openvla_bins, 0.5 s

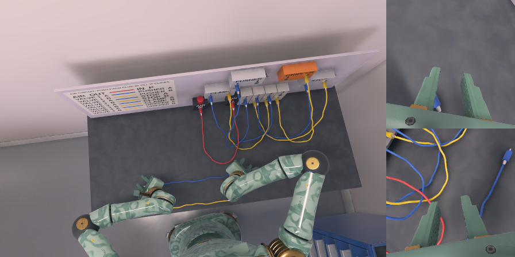R 228 154 1164, 39 -33 86, 71 70 -6, 30. L -228 236 1193, -56 -24 79, 51 -86 10, 30. Base. Camera 1305, 0 -23 -97

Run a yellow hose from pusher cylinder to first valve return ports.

128 128 128 128 128 128 70 128 128 128 128 128 128 70 107 113 135
